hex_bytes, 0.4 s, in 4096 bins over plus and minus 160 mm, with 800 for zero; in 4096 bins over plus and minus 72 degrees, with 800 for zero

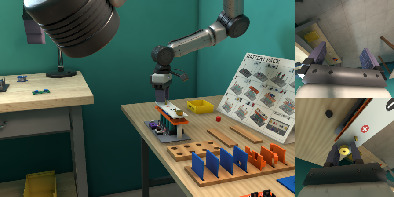R 55 326 1198, 0 100 0, -39 0 -92, 33. L -229 45 714, 0 100 0, -23 0 -97, 94. Base. Camera 439, 0 26 96, 100 1 0

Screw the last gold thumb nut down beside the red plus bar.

8017F97FA8087F329EA5E800800800800800800000800800800
